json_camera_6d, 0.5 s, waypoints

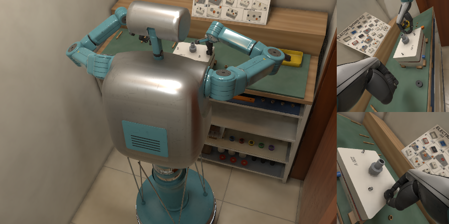R 211 -311 1663, 9 66 75, -3 -75 66, 6, tips 11 32 123, 16 61 125, 7 45 63. L -98 -365 1706, 10 66 74, -87 42 -26, 0, tips 21 -44 80, 17 -48 125, 7 -43 75. Base. Camera 1984, -10 -66 -74
{"right": {"position": [0.211, -0.311, 1.663], "rotation": [-0.995, 0.083, 0.052, -0.028, -0.748, 0.663], "gripper": 0.006, "thumb": [0.011, 0.032, 0.123], "index": [0.016, 0.061, 0.125], "middle": [0.007, 0.045, 0.063]}, "left": {"position": [-0.098, -0.365, 1.706], "rotation": [0.485, 0.620, -0.617, -0.869, 0.424, -0.257], "gripper": 0.000, "thumb": [0.021, -0.044, 0.080], "index": [0.017, -0.048, 0.125], "middle": [0.007, -0.043, 0.075]}, "base": [0.000, 0.000, 0.000]}

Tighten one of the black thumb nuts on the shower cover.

{"right": {"position": [0.209, -0.311, 1.664], "rotation": [-0.880, -0.292, 0.375, 0.465, -0.696, 0.548], "gripper": 0.000, "thumb": [0.018, 0.041, 0.122], "index": [0.016, 0.055, 0.123], "middle": [0.007, 0.045, 0.063]}, "left": {"position": [-0.098, -0.364, 1.706], "rotation": [0.492, 0.613, -0.618, -0.864, 0.433, -0.258], "gripper": 0.000, "thumb": [0.021, -0.045, 0.080], "index": [0.017, -0.048, 0.124], "middle": [0.007, -0.043, 0.075]}, "base": [0.000, 0.000, 0.000]}
